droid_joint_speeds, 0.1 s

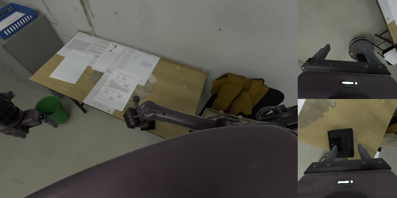R joints 13 22 -52 94 -40 -96 100, 390 -130 90, 24 -42 -87, -22 -90 37, 66. L joints 66 65 -76 101 -84 -12 125, 441 326 242, 0 0 -100, 0 -100 0, 110. Torso joints 866. Camera 117 -22 809, 46 -18 -87, -36 -93 0

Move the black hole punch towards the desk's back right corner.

[0.31, 0.15, -0.47, -0.33, 0.16, 0.38, 0.21, 0.40, 0.00, 0.00, 0.00, 0.00, 0.00, 0.00, 0.00, 0.00, 0.000]
